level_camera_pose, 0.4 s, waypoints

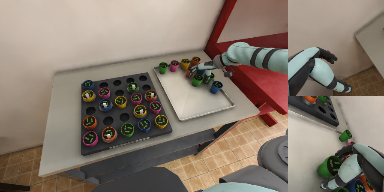R 298 496 506, 0 100 0, -87 0 49, 68, tips 12 -1 104, 17 80 105, 3 79 105. L -454 289 192, 0 100 0, 54 0 -84, 68, tips 13 1 105, 18 -80 106, 3 -80 106. Base. Head -18 48. Camera 551, 2 79 61, 100 -2 0
R574624377500600500413500549068t500500500i500500500m500500500 L387572298500600500554500416068t500500500i500500500m500500500 B500500500 E500500

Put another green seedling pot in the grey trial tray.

R574624377500600500413500549061t500505500i500497500m500496500 L387572298500600500554500416069
